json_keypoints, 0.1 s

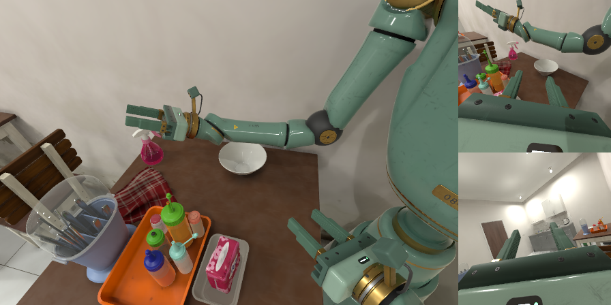R 564 -486 411, 87 -20 44, -16 -98 -14, 62. L 356 -115 299, -5 -98 -21, -97 9 -20, 48. Camera 565 0 674, -33 -65 -68, -87 50 -6
{"right": {"points": [459.5, -461.1, 358.1, 570.8, -445.6, 416.6, 557.9, -525.4, 405.5]}, "left": {"points": [362.6, 2.4, 324.0, 323.1, -111.6, 292.4, 389.8, -118.0, 306.2]}}

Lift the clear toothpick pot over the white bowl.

{"right": {"points": [459.4, -460.5, 336.6, 570.7, -444.9, 395.1, 557.9, -524.6, 384.0]}, "left": {"points": [362.5, 3.2, 302.6, 323.0, -110.8, 271.0, 389.7, -117.3, 284.8]}}
